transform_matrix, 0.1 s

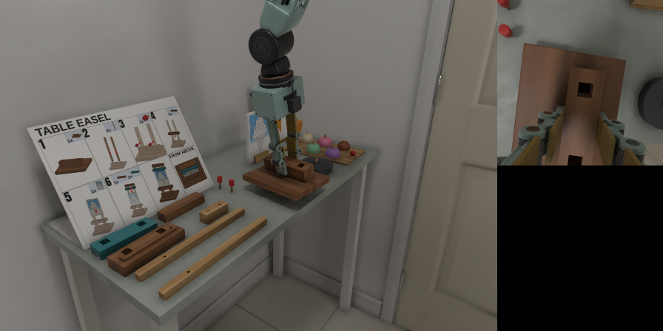R 772 -283 95, -3 -21 -98, -10 -97 21, 43. Camera 254 526 486, 59 -71 -39, -78 -63 -2
matrix: 0.995 -0.101 -0.027 0.772 -0.104 -0.973 -0.208 -0.283 -0.005 0.209 -0.978 0.095; gripper: 0.043

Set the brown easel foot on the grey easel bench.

matrix: 0.982 -0.185 -0.045 0.772 -0.191 -0.960 -0.204 -0.284 -0.005 0.209 -0.978 0.096; gripper: 0.034
